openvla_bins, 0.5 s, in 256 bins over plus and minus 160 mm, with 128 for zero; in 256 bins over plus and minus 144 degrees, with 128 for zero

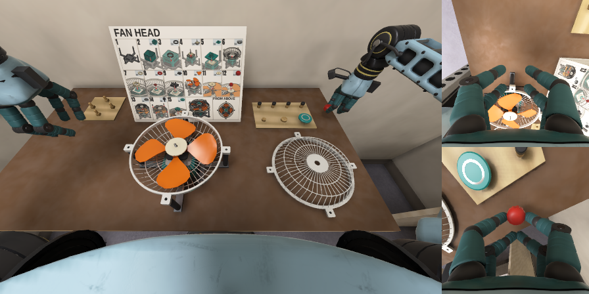R 431 -146 556, 0 54 84, 49 -74 47, 24, tips 19 -19 131, 19 22 131, -19 8 130, -19 -4 129. L -348 -53 329, 0 54 84, -4 -84 54, 30, tips 18 23 131, 19 -23 131, -19 -23 131, -19 23 131. Base. Head 0 57. Camera 444, 0 -54 -84

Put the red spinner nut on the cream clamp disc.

50 134 85 128 121 117 22 128 128 128 128 128 128 128 128 128 128 128 128 128 128 128 128 128 128 68 128 128 128 128 128 128 128 128 128 128 128 128 128 128 128 128 128
